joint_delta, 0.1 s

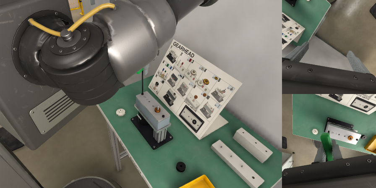R joints 107 20 -111 124 -68 5 8, 422 -139 1113, 1 0 -100, 9 -100 0, 17. L joints 118 18 -110 81 -84 27 150, 582 189 1257, 0 0 -100, 0 100 0, 110. Torso joints 897. Base. Camera -92 -473 1554, 61 41 -68, 55 -83 0

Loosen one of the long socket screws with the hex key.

R496498507498491502750483 B500500500
